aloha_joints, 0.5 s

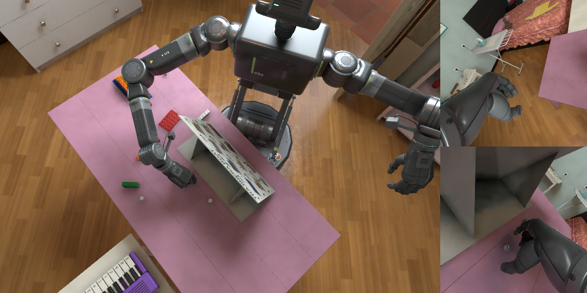R joints 73 50 -81 85 108 -57 -60, 504 -200 34, 0 0 -100, 13 99 0, 51, tips 15 1 124, 15 91 126, 6 43 74, -10 40 66, -22 39 59. L joints 94 80 -39 112 81 -108 39, 391 429 408, 0 -1 -100, -97 -25 0, 26, tips 15 -26 124, 21 -67 126, 4 -67 125, -12 -68 122, -28 -70 109. Torso joints 220. Base. Camera 776 15 1223, -35 -10 -93, -33 94 3
[1.639, 1.392, -0.681, 1.955, 1.415, -1.889, 0.678, 0.27, 0.015, -0.026, 0.124, 0.021, -0.067, 0.126, 0.004, -0.067, 0.125, -0.012, -0.068, 0.122, -0.028, -0.070, 0.109, 1.277, 0.872, -1.419, 1.482, 1.886, -0.995, -1.049, 0.53, 0.015, 0.001, 0.124, 0.015, 0.091, 0.126, 0.006, 0.043, 0.074, -0.010, 0.040, 0.066, -0.022, 0.039, 0.059, 0.220, 0.000, 0.000, 0.000]

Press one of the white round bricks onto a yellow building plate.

[1.638, 1.392, -0.682, 1.955, 1.415, -1.888, 0.678, 0.27, 0.015, -0.026, 0.124, 0.021, -0.067, 0.126, 0.004, -0.067, 0.125, -0.012, -0.069, 0.122, -0.028, -0.070, 0.109, 1.271, 0.861, -1.446, 1.460, 1.898, -0.967, -1.075, 0.24, 0.015, 0.019, 0.124, 0.015, 0.074, 0.125, 0.006, 0.043, 0.074, -0.010, 0.040, 0.066, -0.021, 0.039, 0.059, 0.221, 0.000, 0.000, 0.000]
